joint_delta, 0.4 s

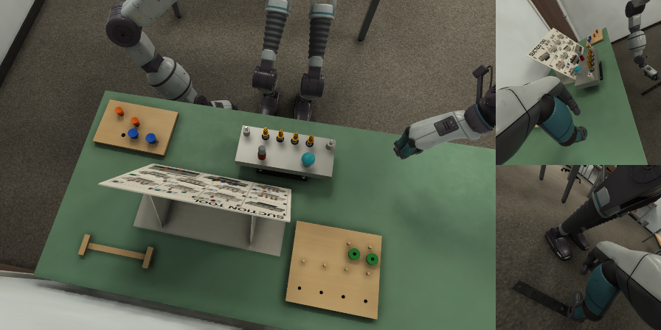R joints 73 55 -117 89 120 -21 -122, 240 -295 214, -1 0 -100, -45 89 0, 25, tips 24 27 133, 25 90 135, 9 54 93. L joints -21 101 64 113 119 -62 -37, 629 352 942, 0 0 -100, -43 90 0, 17, tips 21 -32 153, 23 -84 155, 8 -55 93. Torso joints 278. Base. Camera 1052 36 1772, -35 -10 -93, -19 98 -3

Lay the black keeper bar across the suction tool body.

R395429594343585460367501t500500500i500500501m500500500 L500500500500500500500499t500500500i500500500m500500499 B500500500
